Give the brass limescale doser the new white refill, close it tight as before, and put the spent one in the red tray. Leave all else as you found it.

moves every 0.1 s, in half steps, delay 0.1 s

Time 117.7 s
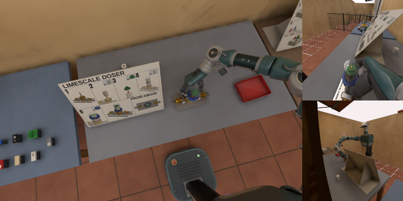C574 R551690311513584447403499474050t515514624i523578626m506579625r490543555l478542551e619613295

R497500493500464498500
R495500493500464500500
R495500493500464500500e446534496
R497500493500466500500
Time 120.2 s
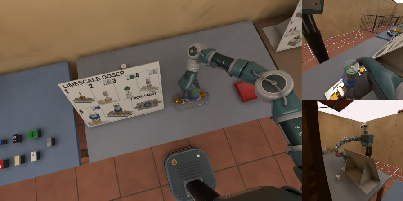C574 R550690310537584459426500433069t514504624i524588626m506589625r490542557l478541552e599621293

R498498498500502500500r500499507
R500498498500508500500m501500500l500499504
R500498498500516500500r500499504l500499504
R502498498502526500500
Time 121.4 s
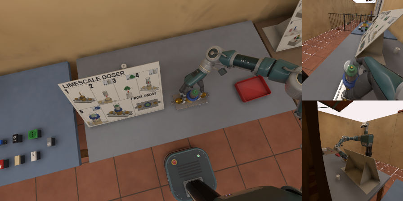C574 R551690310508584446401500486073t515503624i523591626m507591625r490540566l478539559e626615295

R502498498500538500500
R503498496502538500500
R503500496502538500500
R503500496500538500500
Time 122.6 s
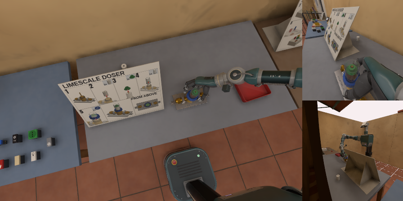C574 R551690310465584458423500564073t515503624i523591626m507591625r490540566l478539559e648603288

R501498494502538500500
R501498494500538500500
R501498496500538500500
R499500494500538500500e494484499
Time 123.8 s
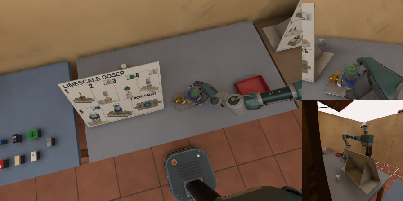C574 R551690310445583496493501600073t515503624i523591626m507591625r490540566l478539559e646601288

R499500494500538498500e491546509
R499500494500538500500e487550508
R497498493502538500500e482550510
R497500493502538500500e476552509
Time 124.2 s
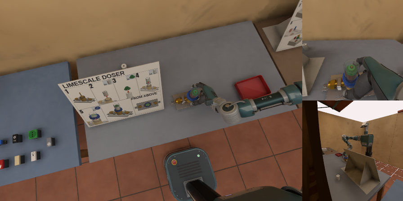C574 R552690309447584513524501597073t515503624i523591626m507591625r490540566l478539559e643613290

R495500495500538500500e473552508
R495500495500538500500e471556506
R495500495500536500500e469556504
R497500495500530500500e474548500
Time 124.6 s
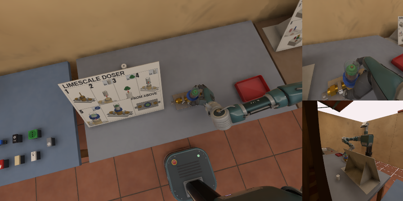C574 R551690309451584525547501588073t515503624i523591626m507591625r490540566l478539559e638621292

R499500496500522498500
R499498496502512498500
R498500498
hold
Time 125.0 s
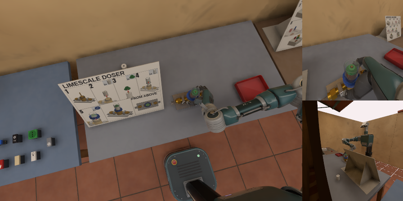C574 R551690309456584532559500581073t515503624i523591626m507591625r490540566l478539559e633628292

Rt500503500i500498500m500497500
Rt500509500i500492500m500492500
Rt500512500i500489500m500488500
Rt500512500i500489500m500488500
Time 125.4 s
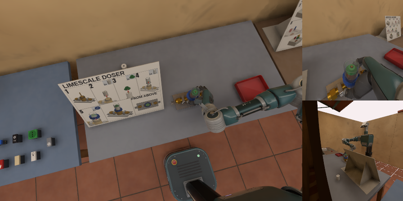C574 R551690309456584532559500581062t515508624i523585626m507585625r490540566l478539559e633628292

Rt500511500i500488500m500488500
Rt500503500i500498500m500498500
Rt501516498i499494499m499493498r500501498l501501499
Rt502528494i499488498m499488496r500500497l501500497
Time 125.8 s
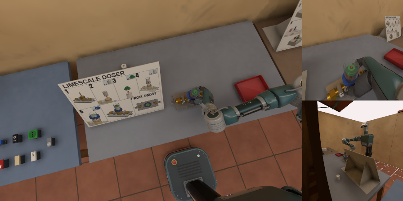C574 R552690309456584532559500581052t515513625i524580626m507580626r490540566l478539559e633628292

Rt502531492i499485497m499484495l501500497
Rt502532492i498482497m500481495r500500497
Rr500500497l500500498
Rl500500498
Rr500500497l500501498
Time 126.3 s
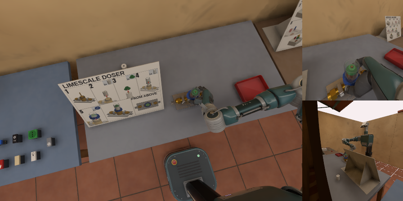C574 R551690309456584532558500581049t515515624i524579626m506580625r491540561l479539555e633628292

R499498496500498500500
R498498498500492500500r499501497l500501498e521508495
R500498498500484500500e532510490
R502498498500474500500e546506487
R500498498500466500500r500501499l500501499
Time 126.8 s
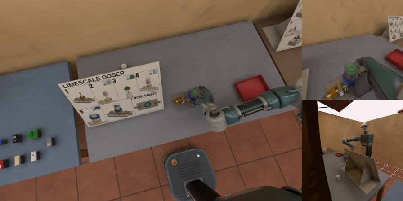C574 R551690309454584528552500586049t516515624i524579626m506580625r490541557l478541552e639630290

R500498498500462500500
R500498500500460500500
R500498500500460502500r500502499
R500498500500462502500
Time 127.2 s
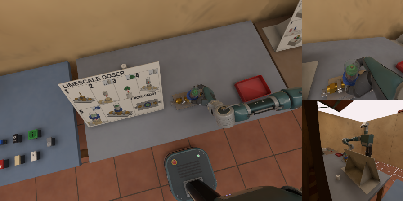C574 R551690309448584516530500595049t516515624i524579626m506580625r490541557l478542552e647627288

R500498500500462500500e543476484
R500498500500460500500
R500498500500460500500e530472486
R500498500500462500500
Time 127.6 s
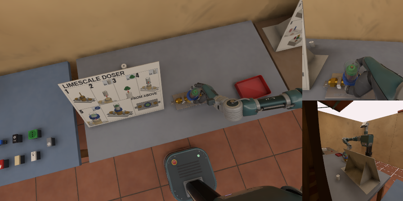C574 R551690310446584501503500600049t515515624i524579626m506580625r490543556l478542551e655623285

R498498500500462500500
R498498500500462500500
R498498500500460500500e502460502
R498498500500460502500
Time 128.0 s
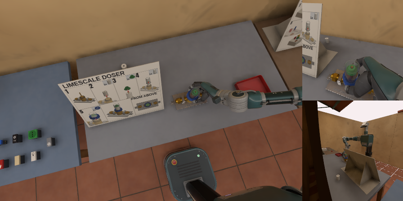C574 R551690310448584486475500597049t515515624i524579626m506580625r490543556l478542551e659618283

R496498499500462502500
R496498499500462500500
R496498499500462500500
R496496499502462500500
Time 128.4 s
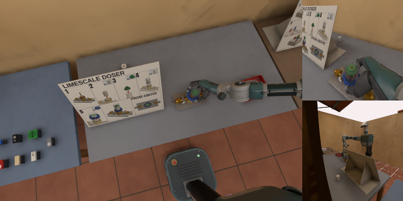C574 R551690310453584472449500586049t515515624i524579626m506580625r490543556l478542551e655607285

R496496501502462500500e431436514
R496496501500462500500e444466512
R496496499500462500500
R496496499500462500500e464498511
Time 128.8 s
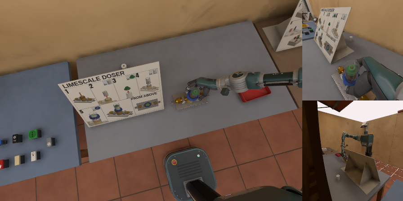C574 R551690310463584459425500567049t515515624i523579626m506579625r490543556l478542551e640594289

R496496499500460500500e470506510
R496496499500460500500e474516510
R494496499500462500500e476522511
R494498499500462500500e478530511
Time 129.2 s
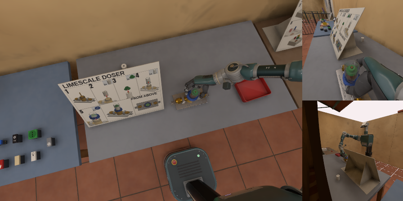C574 R551690310475584451411500546049t515515625i523579626m506579625r490543556l478542551e635595290

R496498499500462500500
R496498497500462500500e476534511
R494498497502462500500e476538511
R494498497500462500500e474544510
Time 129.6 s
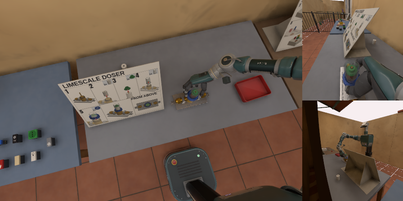C574 R551690310489584446402500520049t515515625i524579626m506579625r490543556l478542551e630600293

R494496497500462500500
R494496497500462500500e464542509
R494496497500462502500
R494498497500462502500e459540504
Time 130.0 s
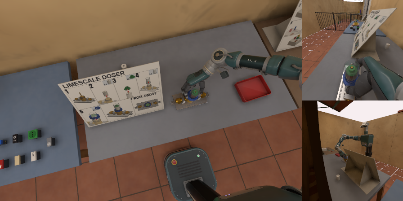C574 R551690310505584446400500492049t515514625i523578626m506579625r490543556l478542551e624608294

R494496497500462500500
R494496497500462500500
R492496497500462500500
R495496495500462500500
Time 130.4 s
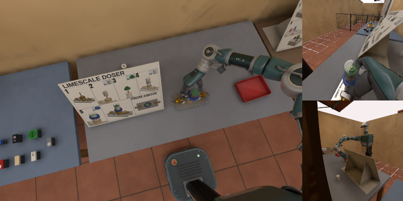C574 R551690310519584449406500465049t515515625i524578626m506579625r490543556l478542551e615614295

R495496495500462500500e450540495
R495496495500462500500
R495496495500470500500
R497494495500478500500
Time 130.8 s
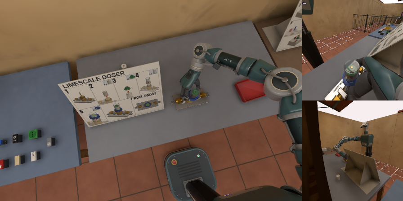C574 R551690310532584456419499441049t516514625i524578626m506579625r490543556l478542551e605620294

R497494495500488500500
hold
hold
Rt500517497i499492499m500492498
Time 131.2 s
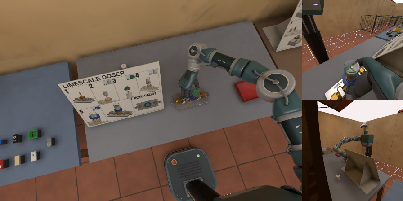C574 R551689310536584459426500433049t516514625i523578626m506579625r490543556l478542551e600621294

Rt501500500i500499500m500499500
Rt500499500i500501500m500501500
R498496498t500499500i500502500m500502500
Ri500502500m500502500
Rt500499500i500503500m500503500
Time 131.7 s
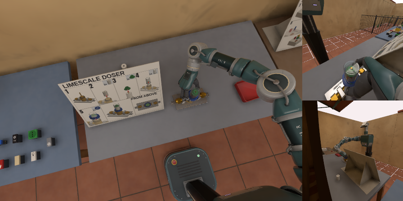C574 R550689310536584459426499433054t515511625i524580626m506580626r490543556l478542551e600621294

Rt500493500i500508500m500508500r500499504l500499501
Rt500488500i500510500m500510500l501497503
Rt500492500i500507500m500507500r500498507l501498505
Rt500498500l500499503
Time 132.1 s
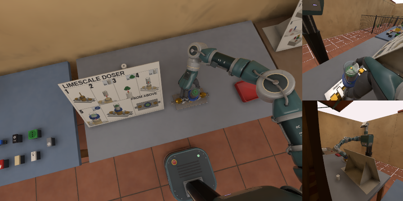C574 R550689310536584459426499433069t515504625i524588626m506588626r490542559l478540553e600621294

R500500498500504500500r500500503l500500502
R502498498500512500500r500500502l500500502
R502498498500522500500r500500502
R502498498500530500500l500500502
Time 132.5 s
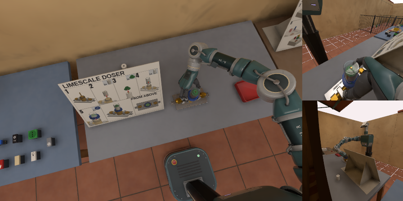C574 R550689310535584458423499436074t515502625i524591626m506591626r490541564l478539557e602621294

R502500498500536500500r500499501e554498506
R502500498500538500500l501500502
R504498499500538500500
R502498498500538500500
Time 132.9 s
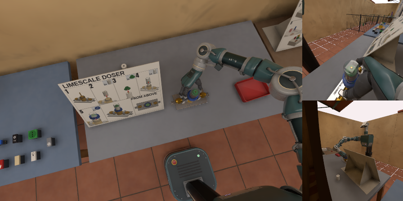C574 R551689310524584451410499456074t515502625i524591626m506591626r490540566l479539559e613619295

R502498498502538500500
R502498498502538500500
R502498498500540500500
R502498498500540500500
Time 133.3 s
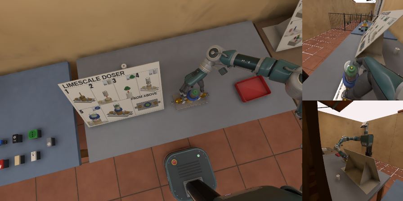C574 R551689310510584446402500482074t515502625i524591626m506591626r490540566l479539560e625616295

R503500496500538500500
R503500496500538500500
R503500496500538500500
R503498496500538500500
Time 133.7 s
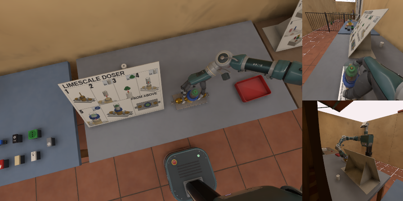C574 R551689310492584446401500514074t515502625i524591626m506591626r490540566l479539560e638612292

R503498496500538500500
R505500497502538500500
R503500494502538500500
R503500494500538500500
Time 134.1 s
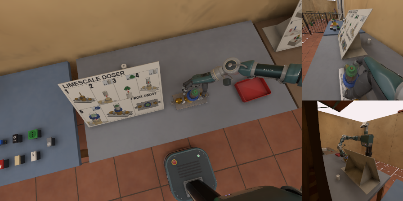C574 R551689310479584449407500538074t515502625i524591626m506591626r490540566l479539560e644609290

R501500494500538500500
R501500496500538500500
R501498496500538500500
R501498494500538500500
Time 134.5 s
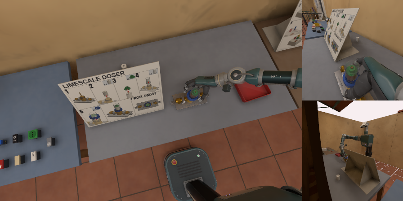C574 R551689310466584457421500562074t515502625i524591626m506591626r490540566l479539560e648604288

R501498494500538500500
R501500494500536498500
R499500496500536498500e488474500
R499500496500538498500
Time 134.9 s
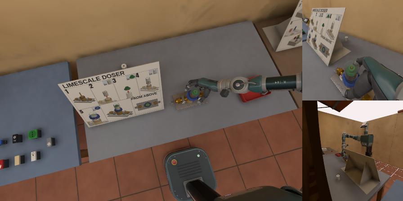C574 R551689310454583469444500583074t515502625i524591626m506591626r490540566l479539560e646595287

R501500494500538500500
R501500492502538500500e498506502
R499500492500538500500e499516504
R499500494500538498500e505524505
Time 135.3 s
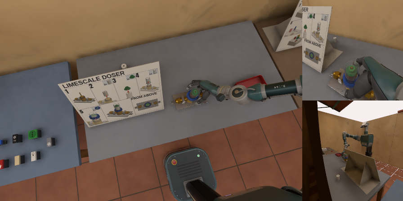C574 R552689310448584483469500595074t515502625i524591626m506591626r490540566l479539560e645595287

R499498494500538498500t500501500
R499500492500538500500e503538507
R497498493500538500500e501544508
R499502494500538500500e495550509
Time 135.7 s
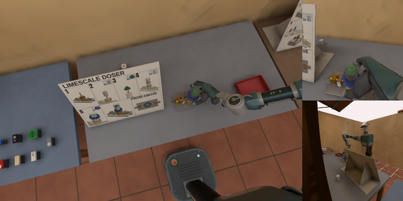C574 R551689309445584496493500600073t515503625i524591626m506591626r490540566l479539560e645600288

R497500493500538500500e488546510
R497500493500538500500e484550510
R497498493502538500500e478552511
R497500493502538500500e474550510
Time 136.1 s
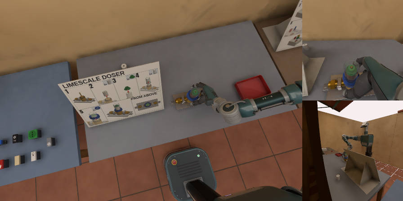C574 R552689309446584511521501598073t516503625i524591626m506591626r490540566l479539560e643610290

R497500495500538500500e471550508
R497500495500538498500e471558506
R496496497500534498500e469548504
R497502495500526500500e474544500
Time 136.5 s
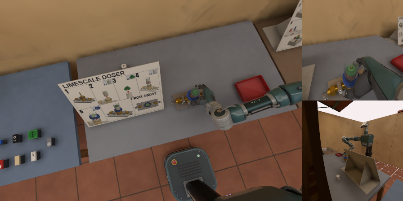C574 R551689309452584525547500588073t516503625i524591626m506591626r490540566l479539560e637620292

R496498497502516500500
R499500496500508500500
R498500498500502500500
R498500498
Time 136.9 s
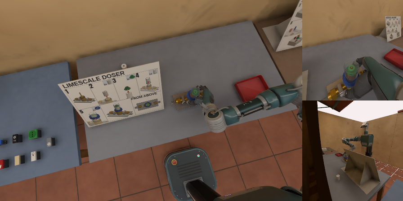C574 R551689309456584532558500581073t516503625i524591626m506591626r490540566l479539560e633626292

Rt499504500i500496500m500495500
Rt499509500i500491500m500489500
Rt500510500i500490500m500488500
Rt500509500i500490500m500488500
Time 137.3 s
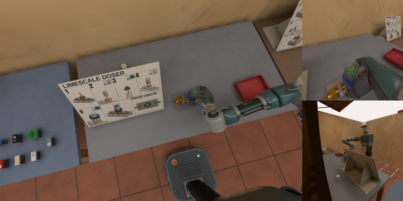C574 R551689309456584532558500581060t515509625i524584626m506583626r490540566l479539560e633626292

Rt500509500i500489500m500500499
Rt500499500i500500499m500498499
Rt501511499i499496499m500493498r500501499l500500498
Rt502523496i499489498m500486497r500500497l500500497
Rt502530493i499484498m500483496
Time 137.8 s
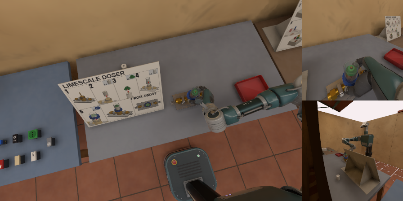C574 R551689309456584532558500581051t515514625i524580625m506581625r490540564l479539558e633626292

Rr500500497l501500497
Rt503531492i498481497m500480495r500500497
Rr500500497l501501498
Rr500500497l500500498
Ri498482497r500500497l500500498
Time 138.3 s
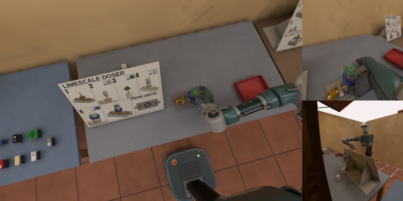C574 R552689309456584532558500581050t515515625i524579625m506580625r491540560l479540555e633626292

hold
R498498498500496500500r499501498l500501498
R498498498500488500500e523506493
R498498498500478500500e542512488
R500498500500468500500r500501499l500501499
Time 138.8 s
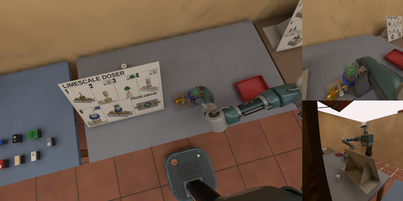C574 R552689309455584530556500583050t515515625i524579625m506580625r490540557l479540552e635627292

R498498502502464500500
R498498502502462500500
R498498500500460502500m499482495r500502499l500501500
R498498500500460502500
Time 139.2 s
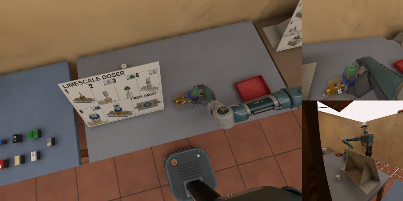C574 R552689309448584517531500595050t515515624i524579625m506579625r490541556l478541551e648625288

R498498500500462500500
R498498502500462500500e537474485
R498498502500462500500
R498498500500462500500
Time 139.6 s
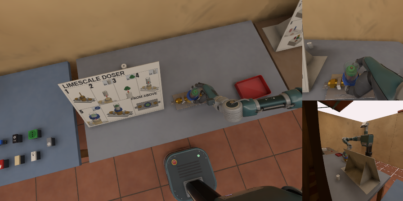C574 R552689310446584501503500600050t515515624i524579625m505579625r490543556l478542551e655620285

R496498499500460500500
R496498499500460502500
R496498499500462502500
R496498499500462500500
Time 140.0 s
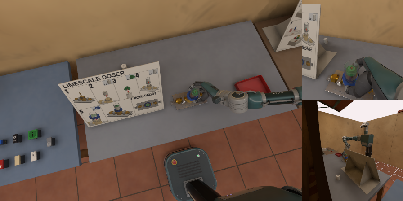C574 R552689310447584488478500598050t515515624i524579625m505579625r490543556l478542551e658617283

R496498499500462500500e478444509
R494498499500462500500
R494498497500462500500
R494498499500462500500
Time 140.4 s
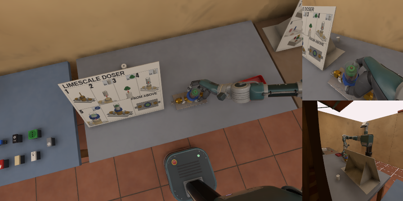C574 R552689310453584473449500586050t514514624i524579625m505579625r490543556l478542551e653603286

R494496501500462500500
R494496501500462500500e439456513
R494496499500460500500e458482510
R496498497500460500500t504533492i499485497m501484496
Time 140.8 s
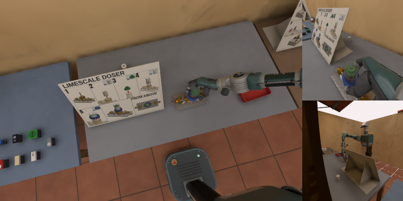C574 R551689310461584462430499572050t514513624i523578625m505578625r490543556l478542551e643594288

R496498497500462500500e470504510
R494496497500462500500e472516512
R494498497500462500500
R494496497500462500500e474526512
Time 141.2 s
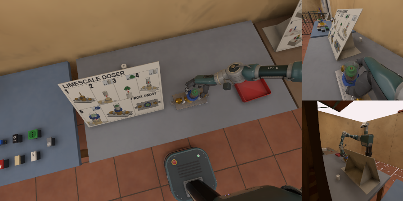C574 R551689310475584452411500546050t514514624i524578625m505579625r490543556l478542551e635595290

R492496497500462500500e478534513
R494496497500462500500e478538513
R494496497500462500500e474538512
R492496497500462500500
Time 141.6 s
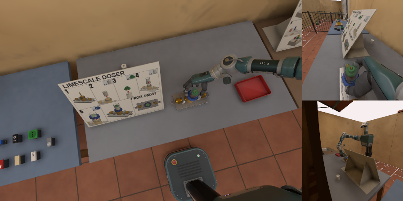C574 R551689311487584447403500523050t514514624i524578625m505579625r490543556l478542551e631599292

R494496497500462500500e468538510
R495496495500462500500e470546510
R495496495498462500500
R495496495498462500500e459542506
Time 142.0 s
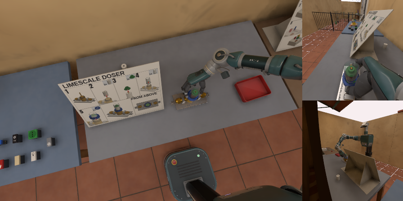C574 R551689311502584446400500496050t514514624i524578625m505579625r490543556l478542551e626607294

R495498495500462502500
R495496495500462502500
R495496493500460500500
R495496493500462500500
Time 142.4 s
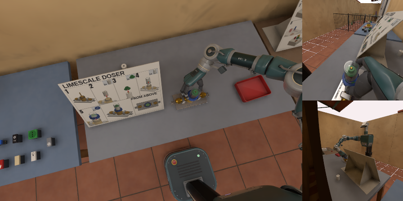C574 R551689310519584449406500465050t514514624i524578625m505578625r490543556l478542551e614614295

R495496495500462500500
R497496493500462500500e448538494
R497496493500466500500
R497496495500474500500e463530493
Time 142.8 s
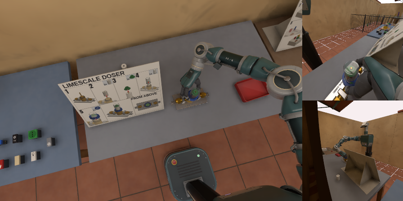C574 R550689310530584455417500444050t515514624i524578625m505578625r490543556l478542551e606618295

R497494495500482500500
hold
hold
Rt503525495i498488498m501488497
